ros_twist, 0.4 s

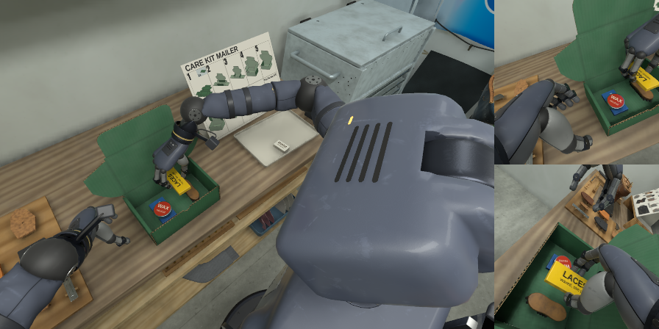R 538 -24 935, 0 0 -100, 8 100 0, 34, tips 15 20 124, 23 69 125, 6 70 125, -10 43 56, -22 41 51. L 483 173 980, -4 -41 -91, -100 8 1, 62, tips 15 -8 124, 21 -85 126, 4 -85 125, -13 -86 121, -28 -88 109. Base. Camera 83 173 1578, 42 -47 -78, -72 -70 4

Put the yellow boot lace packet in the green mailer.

right_twist: {linear: {x: 0.004, y: 0.019, z: -0.155}, angular: {x: -0.01, y: 0.01, z: 0.05}}
right_gripper: {position: 0.020}
right_thumb: {thumb_x: 0.000, thumb_y: 0.000, thumb_z: 0.000}
right_index: {index_x: 0.000, index_y: 0.000, index_z: 0.000}
right_middle: {middle_x: 0.000, middle_y: 0.000, middle_z: 0.000}
right_ring: {ring_x: 0.000, ring_y: 0.000, ring_z: 0.000}
right_little: {little_x: 0.000, little_y: 0.000, little_z: 0.000}
left_twist: {linear: {x: 0.000, y: 0.000, z: 0.000}, angular: {x: 0.00, y: 0.00, z: 0.00}}
left_gripper: {position: 0.063}
left_thumb: {thumb_x: 0.000, thumb_y: 0.000, thumb_z: 0.000}
left_index: {index_x: 0.000, index_y: 0.000, index_z: 0.000}
left_middle: {middle_x: 0.000, middle_y: 0.000, middle_z: 0.000}
left_ring: {ring_x: 0.000, ring_y: 0.000, ring_z: 0.000}
left_little: {little_x: 0.000, little_y: 0.000, little_z: 0.000}
cmd_vel: {linear: {x: 0.000, y: 0.000}, angular: {z: 0.000}}
